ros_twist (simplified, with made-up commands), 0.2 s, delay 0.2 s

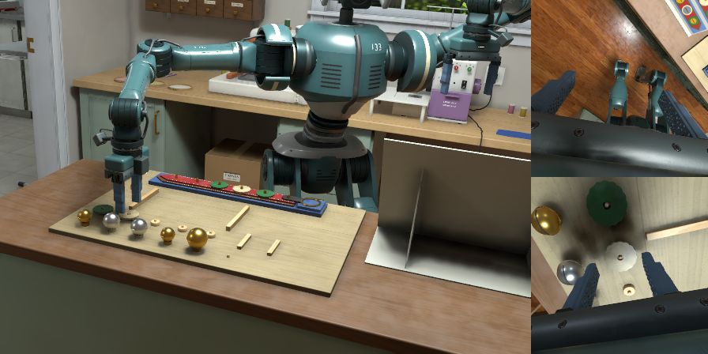R 373 -610 54, 0 0 -100, -85 53 0, 58. L 364 204 322, 0 0 -100, 0 -100 0, 110. Base. Camera 1588 -613 581, -90 24 -35, 23 97 6

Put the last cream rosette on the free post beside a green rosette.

right_twist: {linear: {x: -0.002, y: 0.000, z: -0.024}, angular: {x: 0.00, y: 0.00, z: 0.00}}
right_gripper: {position: 0.058}
left_twist: {linear: {x: 0.000, y: 0.000, z: 0.000}, angular: {x: 0.00, y: 0.00, z: 0.00}}
left_gripper: {position: 0.110}
cmd_vel: {linear: {x: 0.000, y: 0.000}, angular: {z: 0.00}}
